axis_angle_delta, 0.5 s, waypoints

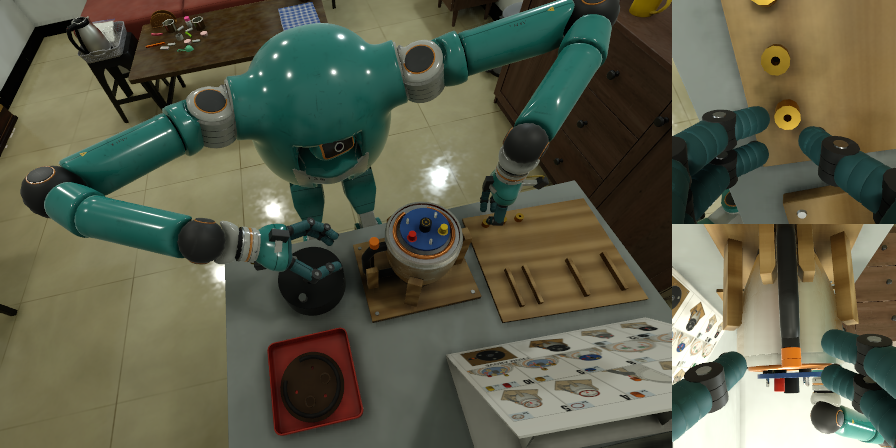R 427 -46 195, 1 84 -54, -100 1 0, 43, tips 0 -31 145, 12 30 146, -12 30 146. L 347 342 57, -2 0 -100, 96 -29 -2, 17, tips 0 17 145, 12 -17 147, -12 -16 147. Base. Camera 745 -34 784, -54 1 -84, 19 97 -11

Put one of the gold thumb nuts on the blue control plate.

right position: 0.2 7.6 -5.6; gripper: 4.4; thumb: 0.0 0.0 0.0; index: 0.0 0.0 0.0; middle: 0.0 0.1 0.0
left position: 0.0 0.0 -0.2; rotation: 0.18 -0.96 0.20 0.2; gripper: 1.7; thumb: 0.0 0.0 0.0; index: 0.0 0.0 0.0; middle: 0.0 0.0 0.0
base: 0.0 0.0 0.0
